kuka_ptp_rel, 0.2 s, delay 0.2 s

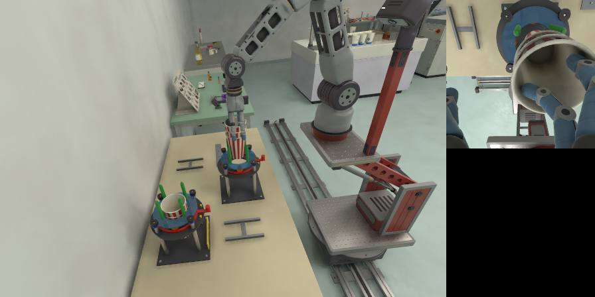R joints -10 14 117 0 48 99, 683 80 372, 2 1 -100, 0 -100 -1, 126, tips 18 -88 139, 18 61 149, -18 9 146, -18 -87 140. Torso joints 501. Base. Camera 742 892 830, 1 -83 -56, -99 6 -11

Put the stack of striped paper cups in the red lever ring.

PTP_REL {A1 -0.01, A2 1.81, A3 1.32, A4 0.06, A5 -3.13, A6 -0.07}
GRIP(125.6)
SET_index({index_x 0.0, index_y -0.6, index_z 0.9})
